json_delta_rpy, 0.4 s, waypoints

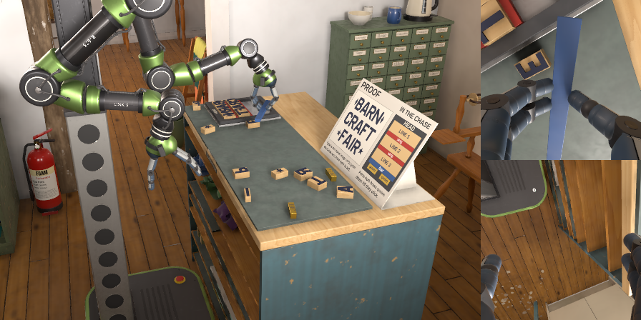R 108 -226 96, 27 -3 -96, 96 -11 27, 126, tips 0 -75 146, 12 74 147, -12 74 147. L 540 209 106, 0 3 -100, 85 -53 -1, 15, tips 0 16 145, 12 -16 147, -12 -16 147. Base. Camera -92 -1599 876, 25 85 -47, 96 -29 -1

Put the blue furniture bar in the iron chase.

{"right": {"position": {"x": 0.3, "y": 0.0, "z": 0.0}, "rotation": {"roll": -0.2, "pitch": -0.2, "yaw": 0.0}, "index": {"index_x": 0.0, "index_y": -0.1, "index_z": 0.0}, "middle": {"middle_x": 0.0, "middle_y": -0.1, "middle_z": 0.0}}, "left": {"position": {"x": 15.7, "y": 123.1, "z": -1.2}, "rotation": {"roll": 0.8, "pitch": -1.1, "yaw": 20.7}, "grip": 0.00, "thumb": {"thumb_x": 0.0, "thumb_y": -12.0, "thumb_z": -4.0}, "index": {"index_x": 0.0, "index_y": 12.0, "index_z": -5.0}, "middle": {"middle_x": 0.0, "middle_y": 10.0, "middle_z": -3.8}}, "base": {"forward": 0.0, "left": -0.3, "turn_left": 0.0}}
